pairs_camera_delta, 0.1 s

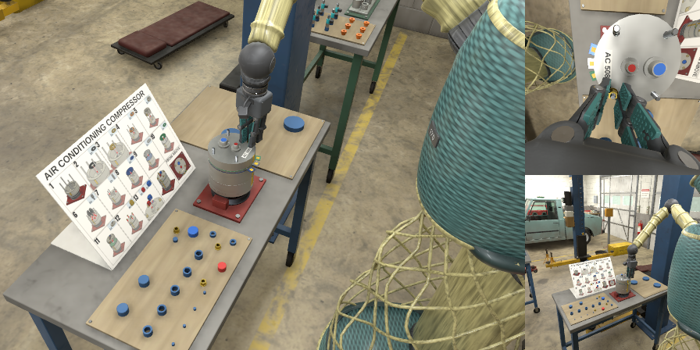R -31 -106 1264, -8 72 69, -79 -47 40, 18. Camera 991, 7 -72 -69

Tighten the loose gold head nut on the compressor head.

position x=+0 y=-1 z=+0 rotation rx=+2.2 ry=-18.2 rz=-17.7
